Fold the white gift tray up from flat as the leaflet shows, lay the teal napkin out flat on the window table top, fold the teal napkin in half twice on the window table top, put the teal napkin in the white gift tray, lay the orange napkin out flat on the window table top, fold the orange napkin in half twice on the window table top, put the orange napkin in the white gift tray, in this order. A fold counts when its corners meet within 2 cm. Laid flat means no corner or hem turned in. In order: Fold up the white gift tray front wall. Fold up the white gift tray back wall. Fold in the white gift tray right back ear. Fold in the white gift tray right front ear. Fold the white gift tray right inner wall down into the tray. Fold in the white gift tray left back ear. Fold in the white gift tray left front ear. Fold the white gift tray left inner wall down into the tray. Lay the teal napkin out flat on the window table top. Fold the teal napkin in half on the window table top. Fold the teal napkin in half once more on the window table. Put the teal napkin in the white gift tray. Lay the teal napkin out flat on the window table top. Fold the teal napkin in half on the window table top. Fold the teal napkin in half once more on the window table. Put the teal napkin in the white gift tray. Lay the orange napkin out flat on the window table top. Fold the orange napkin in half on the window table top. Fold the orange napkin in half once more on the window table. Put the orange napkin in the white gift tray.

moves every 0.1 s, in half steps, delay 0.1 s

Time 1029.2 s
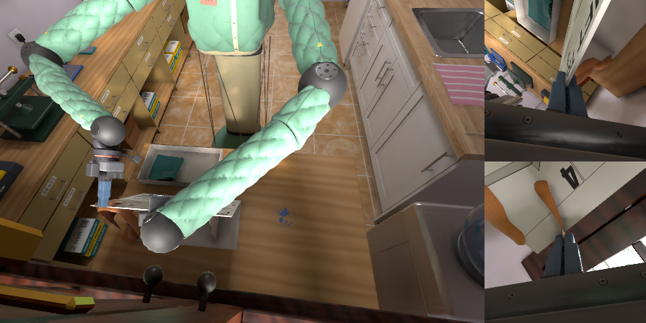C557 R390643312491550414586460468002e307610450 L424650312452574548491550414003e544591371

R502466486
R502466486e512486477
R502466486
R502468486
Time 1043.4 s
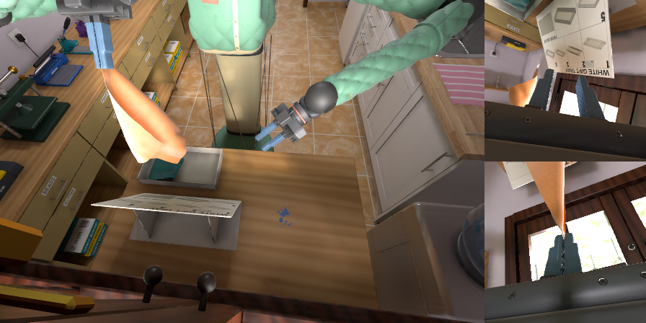C557 R431560348493578438598493481002e322555425 L505635358420549465542503409033e655581439

R513534512 L522506531493492508500
R508520507 L510502519496496505500
R500506504
hold
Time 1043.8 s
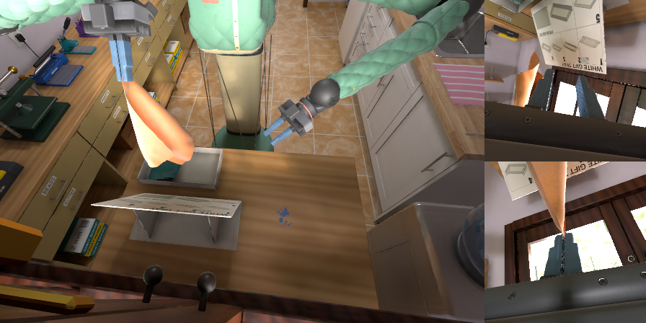C557 R434568351493578438598493481002e323560424 L511638364420542457548501412033e660584450

L497498503
hold
hold
hold
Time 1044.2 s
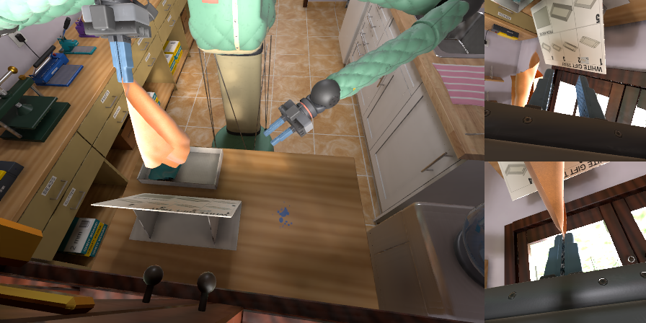C557 R434568351494578438598493481002e323560424 L511638364420542457548501412033e660584450

R496498505
R494498504
hold
hold
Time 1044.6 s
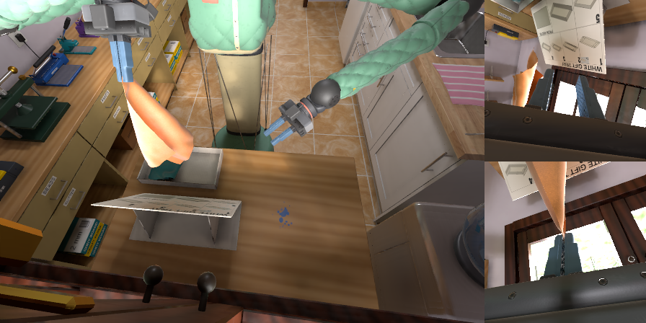C557 R434568351493578438598493481002e323560424 L511638364420542457548501412033e660584450

R497496503
hold
hold
hold
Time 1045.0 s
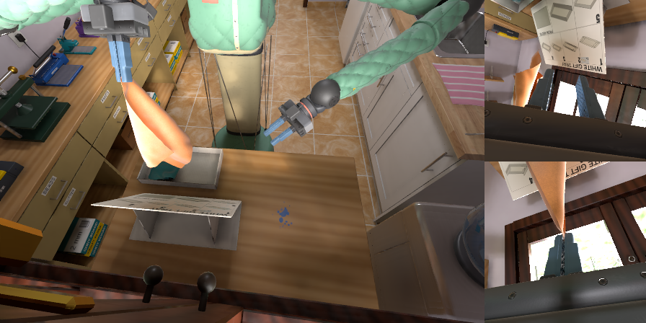C557 R434568351494578438598493481002e323560424 L511638364420542457548501412033e660584450

hold
hold
hold
hold
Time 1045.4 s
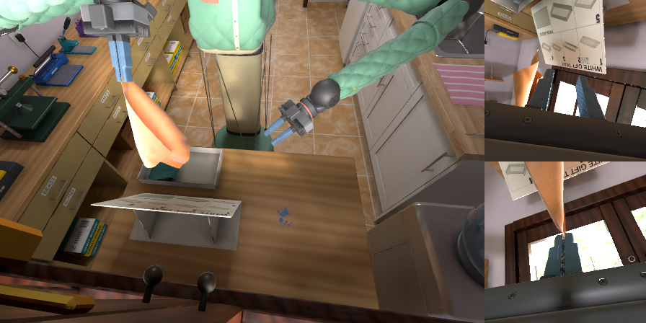C557 R434568351494578438598493481002e323560424 L511638364420542457548501412033e660584450

hold
hold
hold
hold
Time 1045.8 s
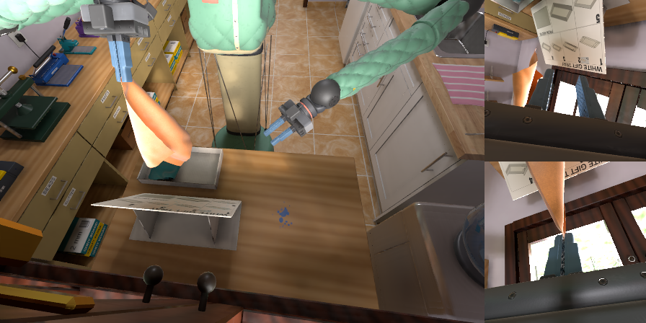C557 R434568351494578438598493481002e323560424 L511638364420542457548501412033e660584450

hold
hold
hold
hold
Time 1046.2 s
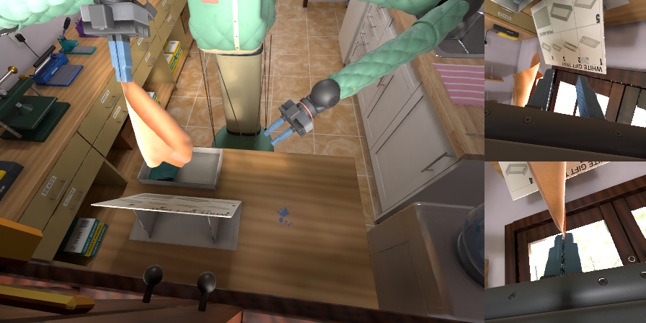C557 R434568351494578438598493481002e323560424 L511638364420542457548501412033e660584450

hold
hold
hold
hold
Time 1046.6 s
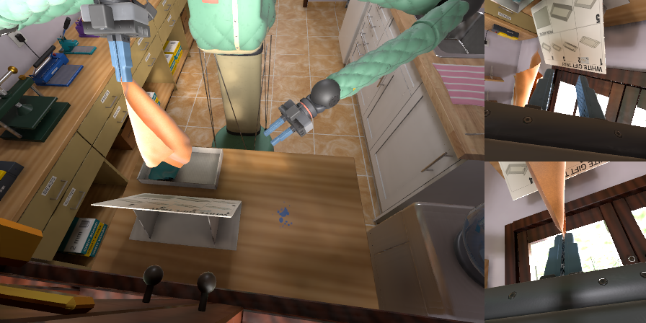C557 R434568351494578438598493481002e323560424 L511638364420542457548501412033e660584450

hold
hold
hold
hold
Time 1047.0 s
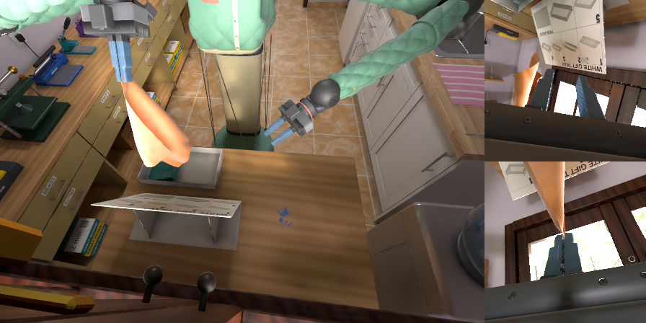C557 R434568351494578438598493481002e323560424 L511638364420542457548501412033e660584450

hold
hold
hold
hold
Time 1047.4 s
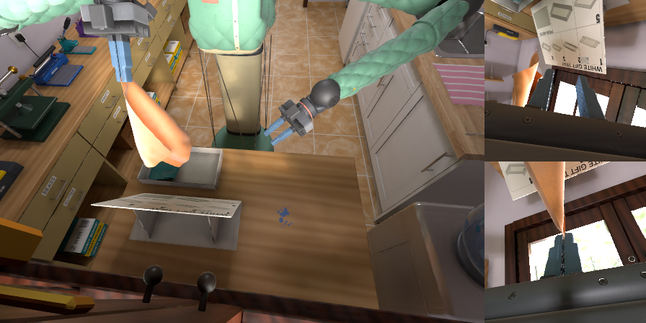C557 R434568351494578438598493481002e323560424 L511638364420542457548501412033e660584450

hold
hold
hold
hold
